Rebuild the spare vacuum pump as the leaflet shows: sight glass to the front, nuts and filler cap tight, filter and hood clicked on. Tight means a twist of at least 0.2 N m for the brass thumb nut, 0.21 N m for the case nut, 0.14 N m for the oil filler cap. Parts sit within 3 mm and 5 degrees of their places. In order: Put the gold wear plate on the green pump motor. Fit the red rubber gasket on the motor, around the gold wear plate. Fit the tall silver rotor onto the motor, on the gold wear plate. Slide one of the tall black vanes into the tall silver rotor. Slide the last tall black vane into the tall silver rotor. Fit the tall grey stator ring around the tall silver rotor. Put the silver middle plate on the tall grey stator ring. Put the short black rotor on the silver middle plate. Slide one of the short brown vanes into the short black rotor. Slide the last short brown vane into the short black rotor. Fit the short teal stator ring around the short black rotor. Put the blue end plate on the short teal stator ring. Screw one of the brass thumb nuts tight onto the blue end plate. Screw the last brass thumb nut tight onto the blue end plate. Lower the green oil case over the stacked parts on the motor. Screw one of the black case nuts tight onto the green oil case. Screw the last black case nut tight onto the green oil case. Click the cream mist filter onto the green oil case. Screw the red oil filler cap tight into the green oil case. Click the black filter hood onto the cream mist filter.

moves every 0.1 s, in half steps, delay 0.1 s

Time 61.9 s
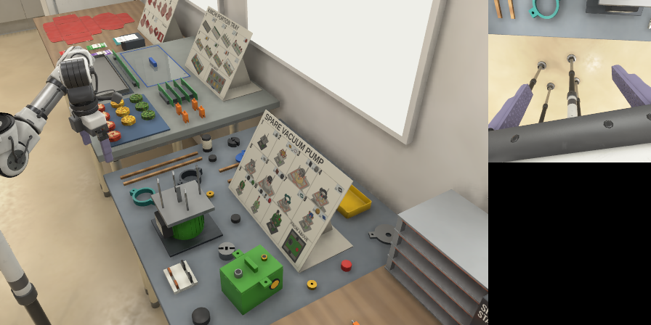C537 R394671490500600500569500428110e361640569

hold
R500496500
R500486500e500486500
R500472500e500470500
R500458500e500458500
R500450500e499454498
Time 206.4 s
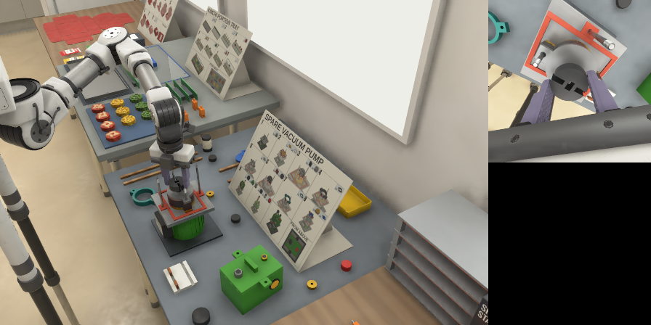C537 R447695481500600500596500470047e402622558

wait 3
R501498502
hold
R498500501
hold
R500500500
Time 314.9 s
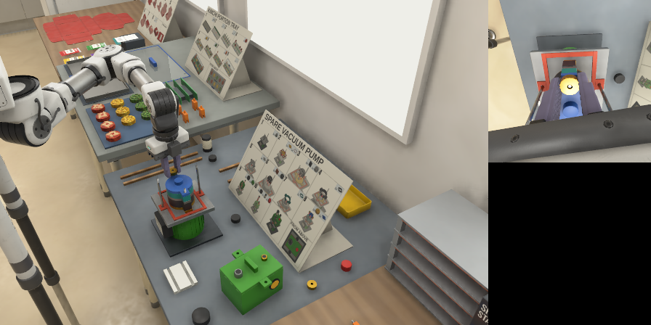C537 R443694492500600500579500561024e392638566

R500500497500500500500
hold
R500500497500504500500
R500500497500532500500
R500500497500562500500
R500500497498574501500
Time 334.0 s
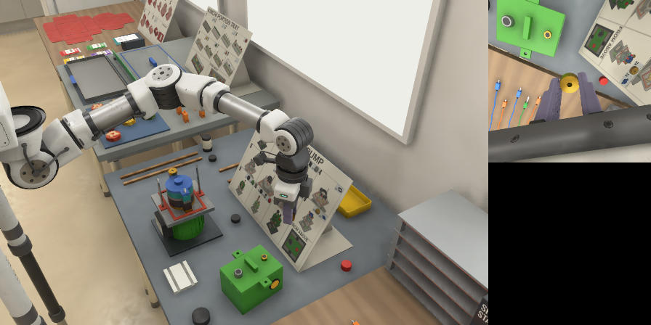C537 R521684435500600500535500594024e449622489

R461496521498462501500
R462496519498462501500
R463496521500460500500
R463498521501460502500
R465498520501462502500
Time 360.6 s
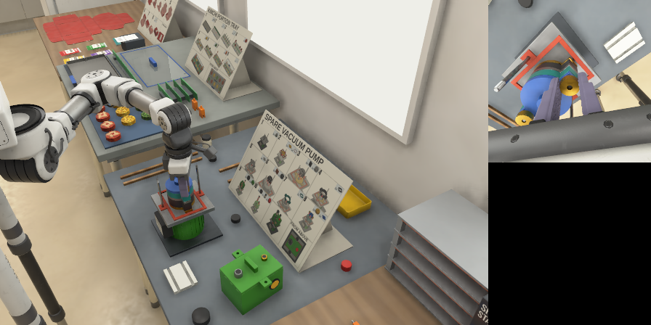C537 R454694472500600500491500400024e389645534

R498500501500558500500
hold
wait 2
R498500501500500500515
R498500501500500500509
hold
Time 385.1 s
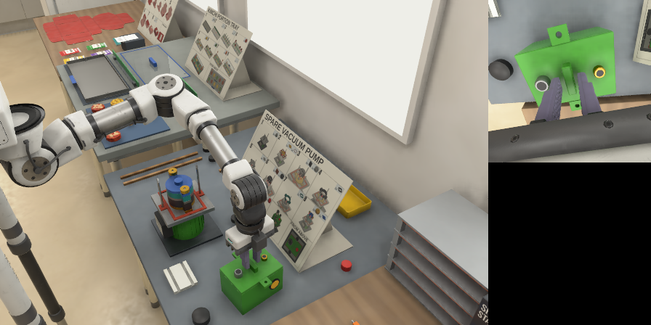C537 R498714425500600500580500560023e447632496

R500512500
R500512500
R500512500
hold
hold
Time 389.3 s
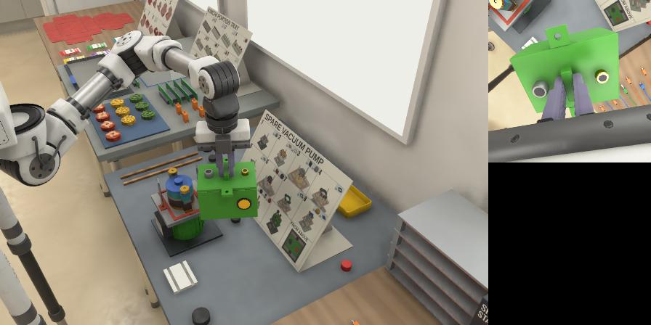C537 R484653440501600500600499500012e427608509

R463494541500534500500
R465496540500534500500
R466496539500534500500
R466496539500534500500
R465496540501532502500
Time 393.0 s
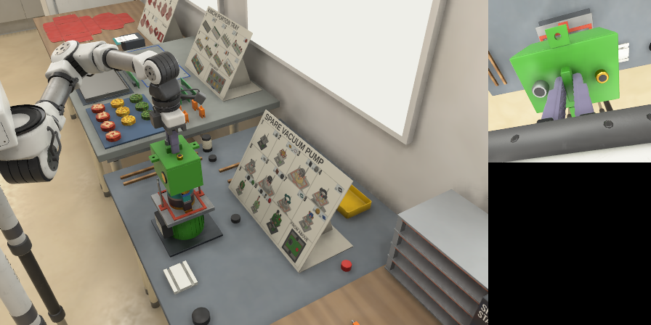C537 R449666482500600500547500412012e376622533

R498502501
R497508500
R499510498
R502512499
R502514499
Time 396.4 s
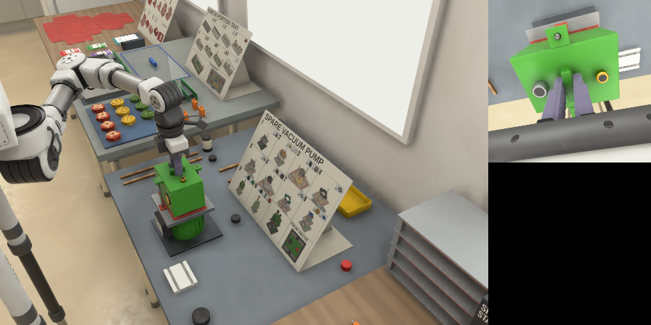C537 R448685482500600500547500412012e376632535

R500502500
R500500500
R500500500
hold
R499498498
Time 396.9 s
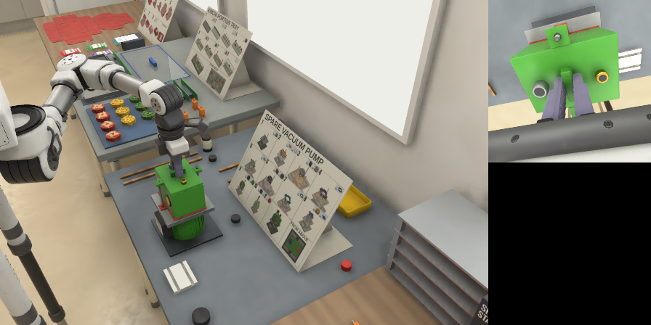C537 R448687482500600500547500412012e376632535

hold
hold
hold
R498500501500500500514
R498500501500500500510
hold
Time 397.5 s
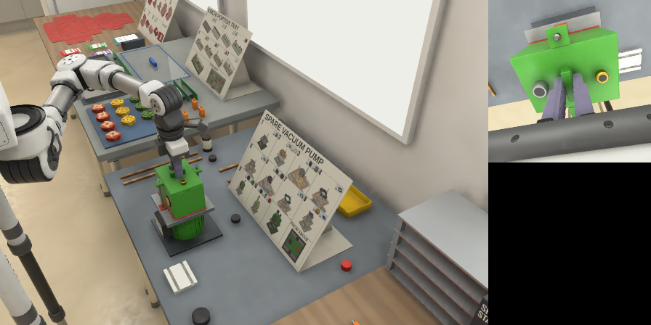C537 R448687482500600500547500412012e376632535

hold
R500500500
hold
hold
hold
R500484500
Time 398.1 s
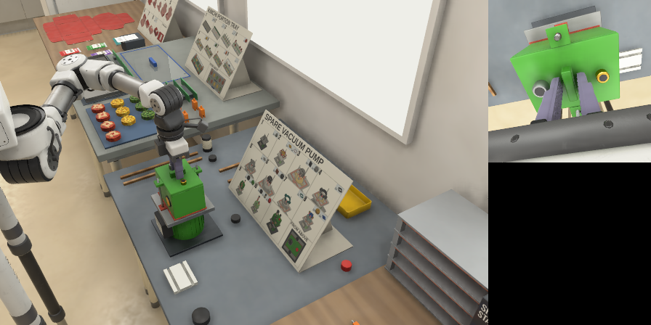C537 R448687482500600500547500412022e375633535

R501464502
R507444503
R514434502500496500500
R521452502500482500500
R527480503500468500500
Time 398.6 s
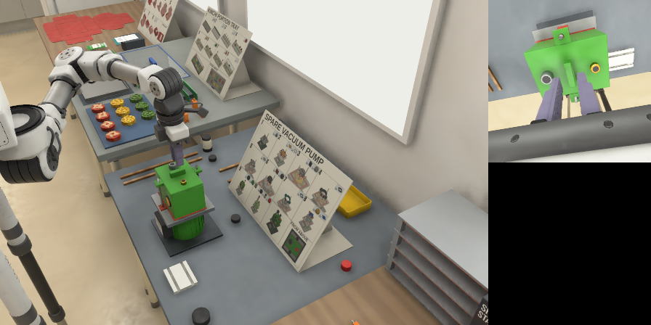C537 R450674482500600500550500413022e377627534

R526498506500462500500
R523502505500462500500
R522504507500462500500
R521504505500462500500
R520504503500462500500
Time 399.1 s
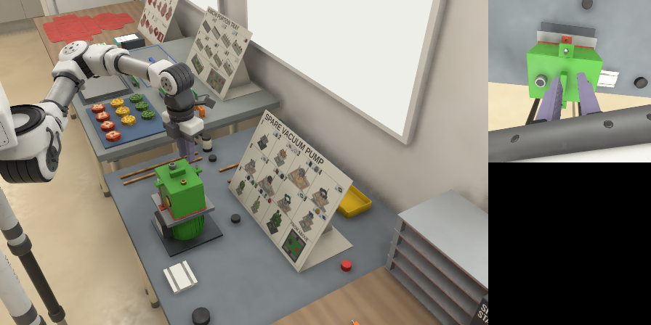C537 R457674484500600500577500436022e381622533

R517504503500462500500
R515504504500462500500
R515504504500462500500
R517504503499462498500
R517504503499462498500
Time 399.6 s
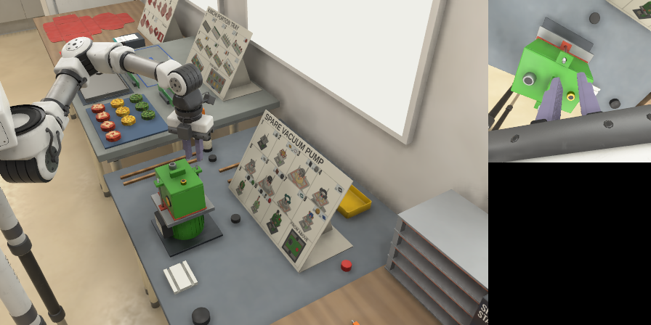C537 R461675485499600500594500467022e384619532

R515504504502462499500
R514504502502462499500
R517502503500462500500
R515502504500462500500
R515504504500464500500
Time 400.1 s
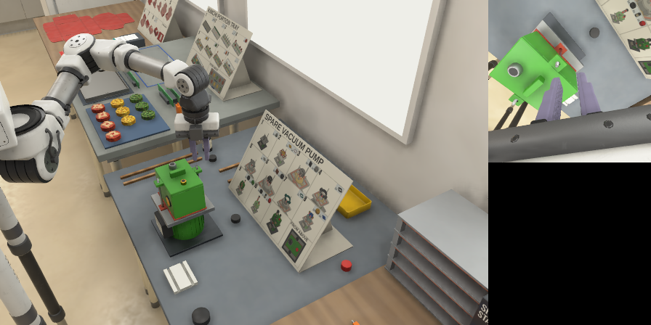C537 R466676485500600500600500503022e387617531

R515504504500462500500e511484495
R517504503500462500500
R516504501500462500500
R514504502500462500500
R515504504500462500500e510508500
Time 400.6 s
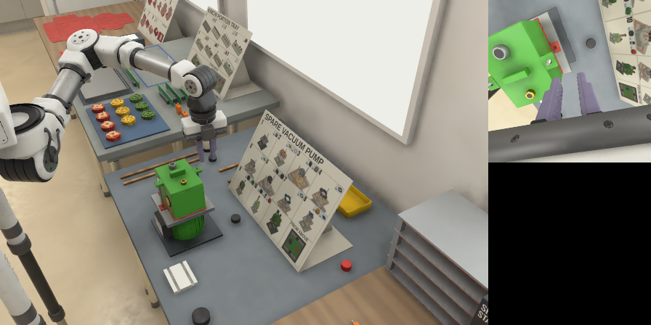C537 R470677486500600500592500538022e390613529

R516502501500462500500e513526505
R516502501499462498500
R517504503500464500500
R515504504500464500500
R517504503500462500500
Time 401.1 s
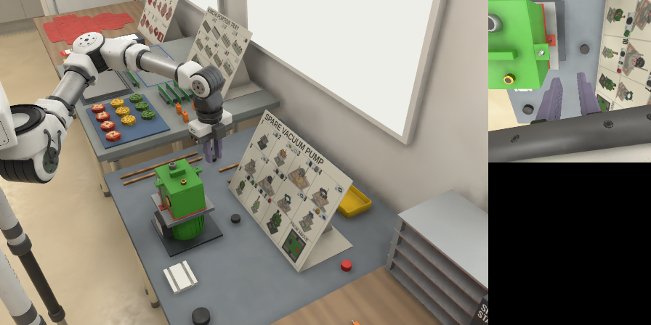C537 R474678487500600500574500568022e394615529

R518506504500462500500
R518506504500462500500
R518506504502462499500
R518510504502462499500
R521514505500462500500
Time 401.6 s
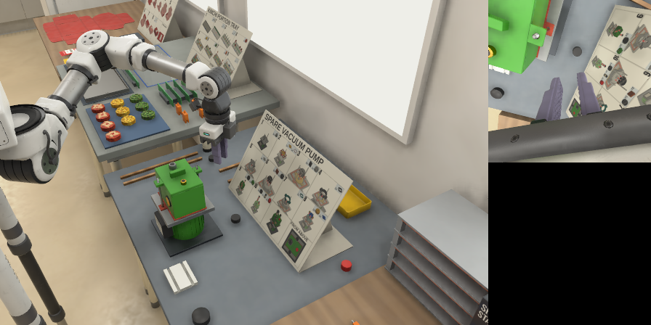C537 R479680488500600500545500590022e397613527

R522518507500464500500
R523528505500468500500
R525554504500480500500
R523584501
R514598500
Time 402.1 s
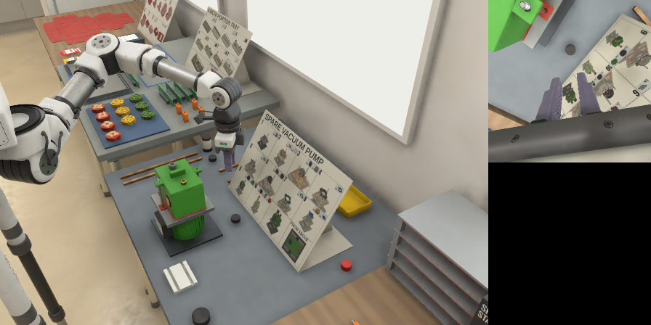C537 R485690489500600500519500598022e403616526

R504600499
R500598500
R500596500
R501594502
R502588503
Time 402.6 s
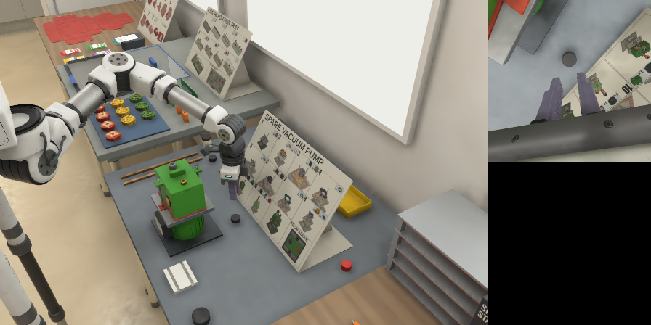C537 R486717489499600500520500598022e409629527

R501566502
R499544498
R499522498
hold
hold
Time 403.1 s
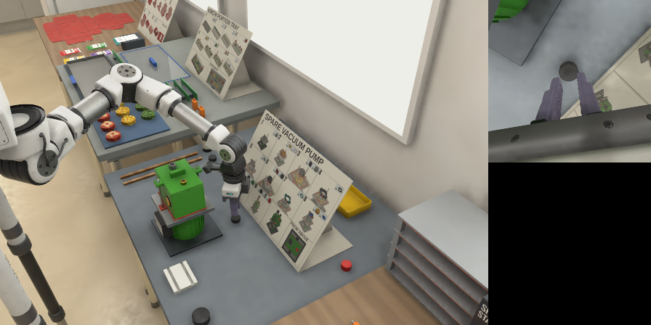C537 R487730489500600500520500598022e412638527

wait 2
R500506500500500500520
R500512500
R499516498
R497516500
R497516500
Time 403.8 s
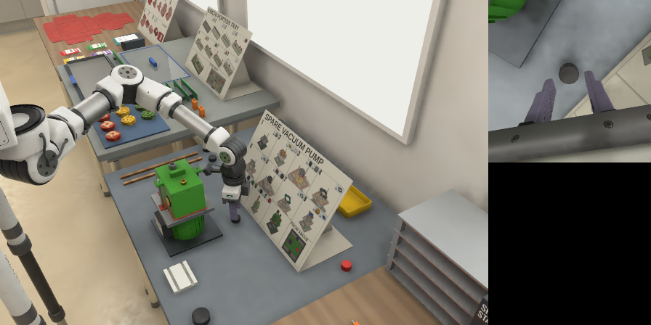C537 R486732489500600500520500598042e412639527

R499516498
R500518500
R500518500
R500516500
R500514500500498500500
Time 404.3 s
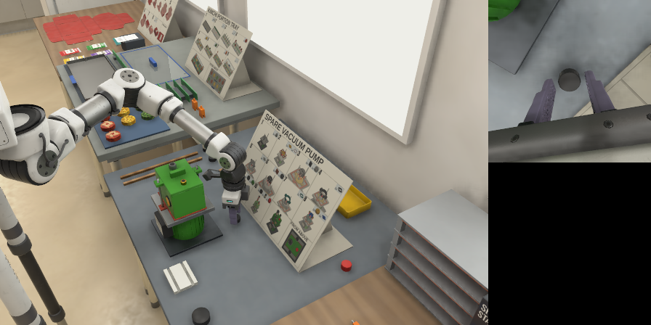C537 R486737489500600500520500598042e412641527

R499512498
R497512500
hold
R500502500
hold
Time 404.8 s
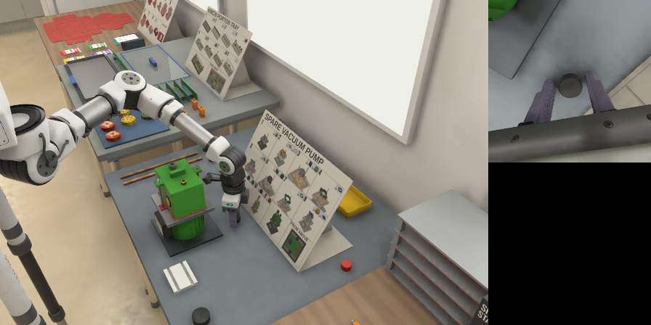C537 R486740489500600500519500598042e413643527

hold
R503500500
hold
R503500500
hold
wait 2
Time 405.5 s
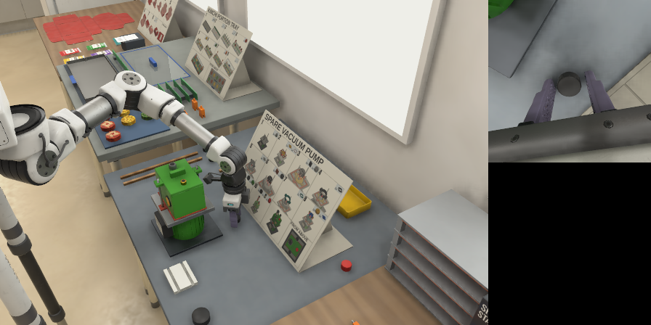C537 R486740489500600500519500598042e413643526

R500500500500500500460
R500500500500500500460
R500500500500500500460
R500500500500500500460
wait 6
R500482500500496500500
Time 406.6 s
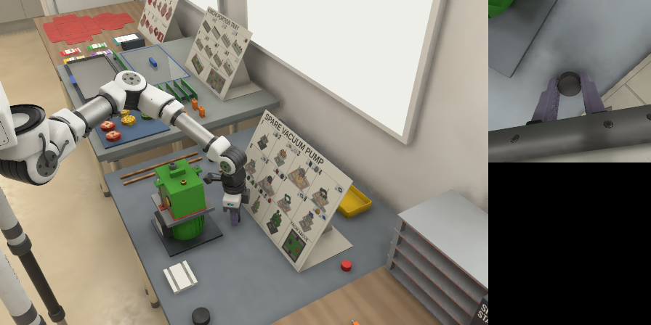C537 R486740489500600500519500598029e413643526

R500462500500490500500
R500440500500480500500
R500424500500470500500
R500418500500464500500
R500420500500462500500
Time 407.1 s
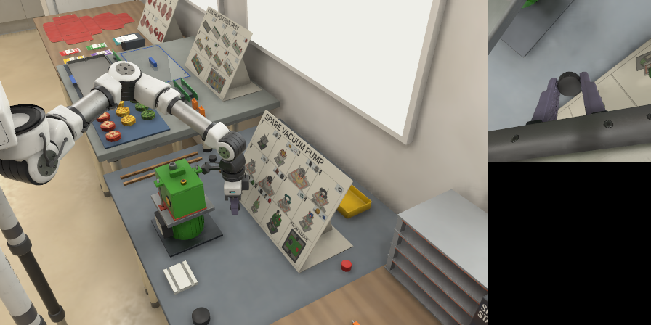C537 R487725489500600500501500600029e411636527

R500426500500462500500
R500430500500462500500e488468501
R499432498498462501500
R499432498498462501500
R497432500500462500500
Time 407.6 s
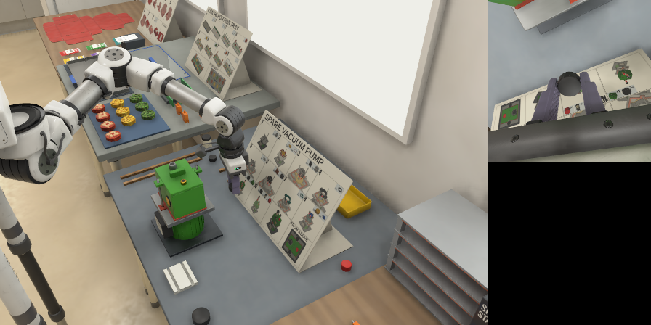C537 R486706489500600500465500594029e407625527

R498428501500462500500
R500424503500460500500
R500420500500462500500e489472495
R492414499500464500500e483482500
R481414501498464501500e478488503
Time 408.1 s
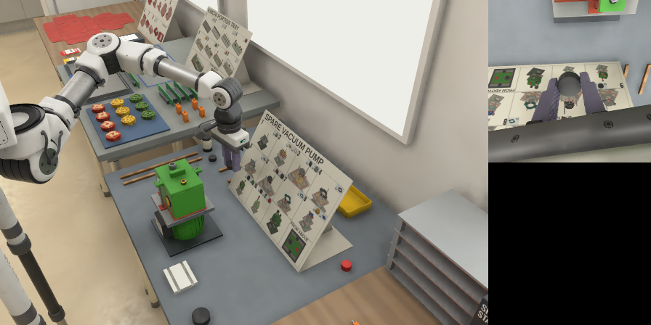C537 R486685489501600500434501575029e404615526

R472436502498464501500e474498509
R470466502501464502500
R473488500501464502500
R476496497500462500500e481506508
R477498499498462501500e483526514
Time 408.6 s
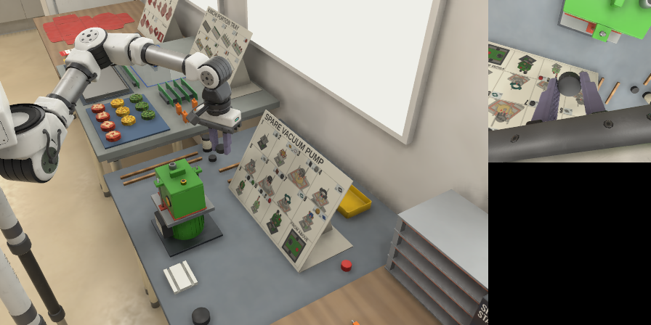C537 R479673489501600500413500549029e397612527

R478500501498462501500
R480502499500462500500
R480502497500462500500
R480502499500462500500
R481502501500462500500e485510506
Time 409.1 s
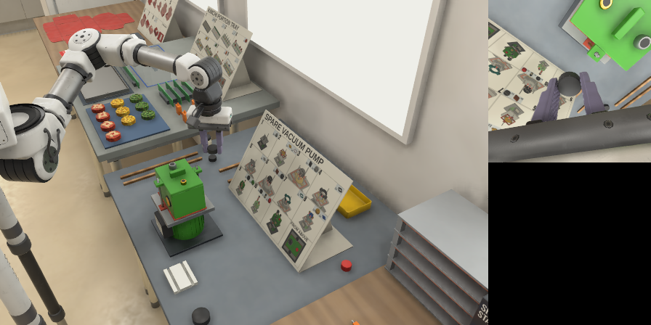C537 R473673489501600500401501514029e392613529

R483502500500462500500e488528511
R482504498498462501500
R480504499498462501500
R480502499500460500500
R478502501500460500500
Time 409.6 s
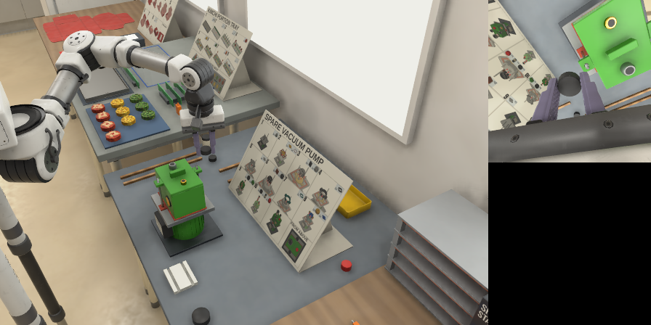C537 R468674489500600500403500478029e387614530

R477504499500462500500e478492501
R474512501500464500500
R474518501500468500500
R481524501498482501500
R490526500
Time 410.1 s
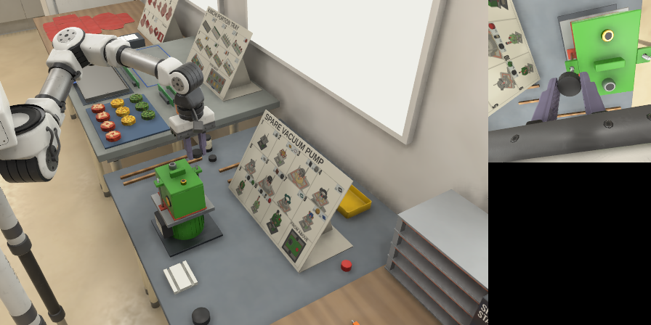C537 R461677489501600500415501447029e381612530

R497526500500500500500
R499520498
R499512498
R500504500
hold
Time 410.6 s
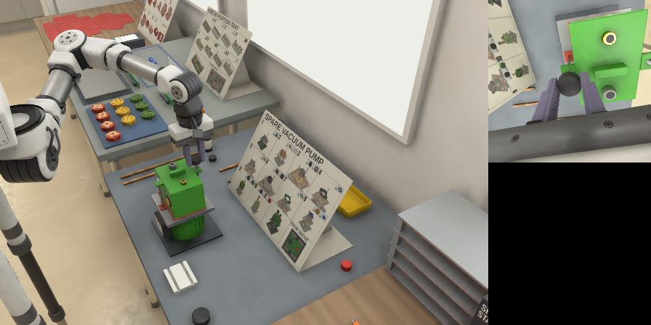C537 R461682489501600500415500447029e381614531

hold
R502500499
R502502499
R500504500
R500504500
hold
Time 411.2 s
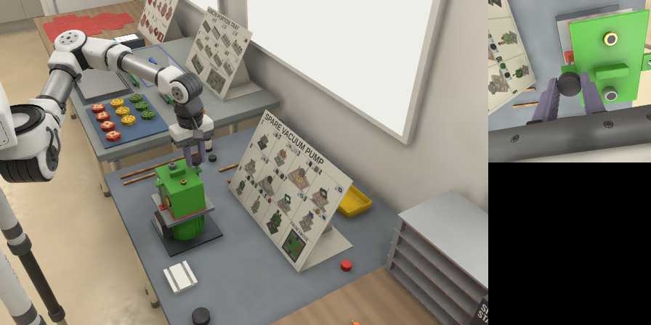C537 R461683489501600500415500447029e381614531

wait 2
R500502500
R500506500
R500506500
R500506500
R500506500
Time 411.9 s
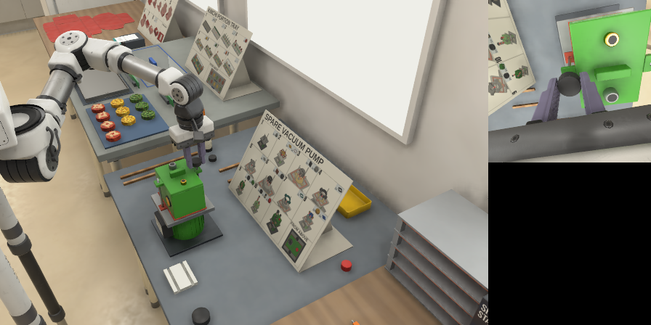C537 R461684489500600500415500447029e381615531

R500506500
R502506499
R502506499
R500504500
R500504500
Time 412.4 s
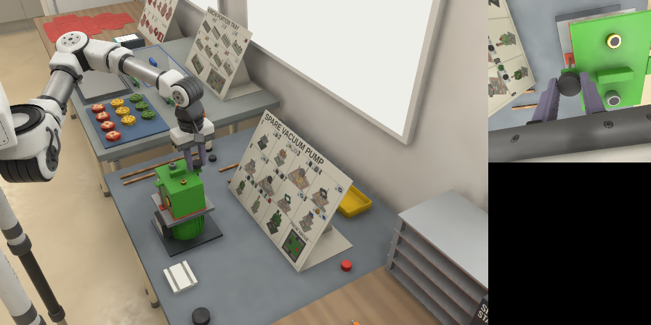C537 R461685489500600500415500447029e382615531

hold
hold
R500504500500540500500
R502504499500582500500
R502504499500600500500
R502504499500602500500e504534509
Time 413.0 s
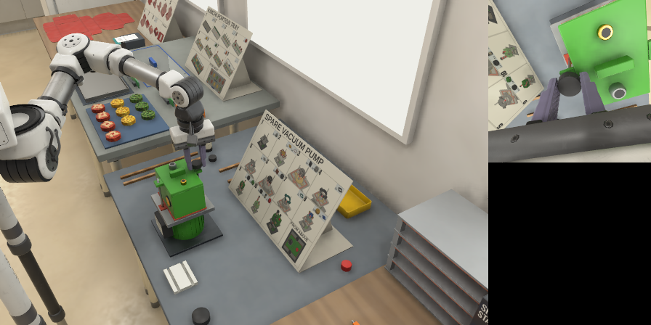C537 R461685489500600500404500474029e382617532

R500504500500600500500
R500504500502600499500
R500504500502602499500
R502504499500602500500
R502504499500602500500
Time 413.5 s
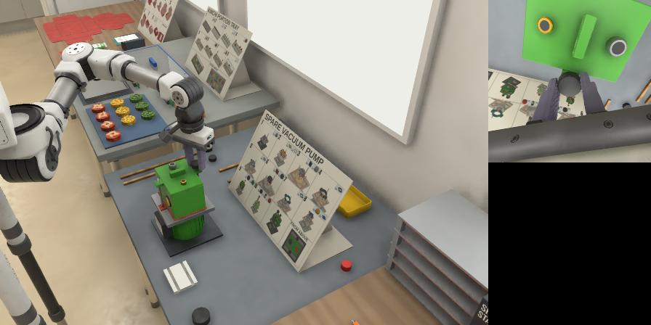C537 R461685489501600500422500562029e382624533

R500504497500602500500
R502504499500600500500e505528504
R502504499500600500500
R502504499500602500500
R502504499500602500500
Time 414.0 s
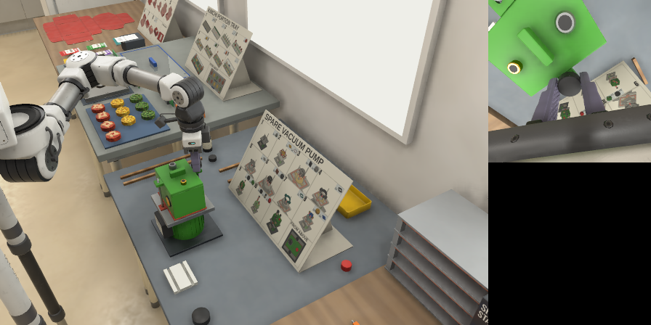C537 R461685489500600500503500600029e383630534

R500504497502600499500
R500504497502600499500
R500504497500602500500
R500504497500602500500
R499504498500602500500e504524502
